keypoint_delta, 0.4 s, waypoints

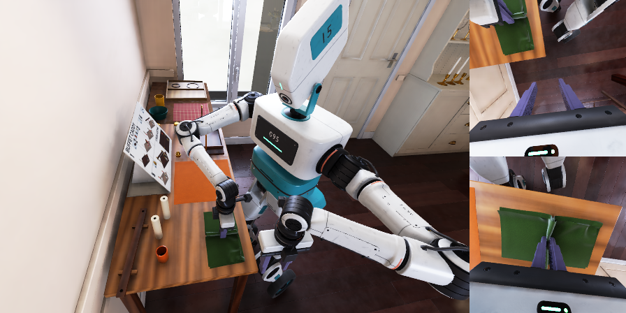R 24 823 499, -1 100 0, 20 0 -98, 9. L 172 658 300, 0 100 0, 98 0 18, 55. Base. Camera 837, 6 64 77, 100 -9 0

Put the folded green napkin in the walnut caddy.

R499496500502500496500500505 L500500500 B500500500
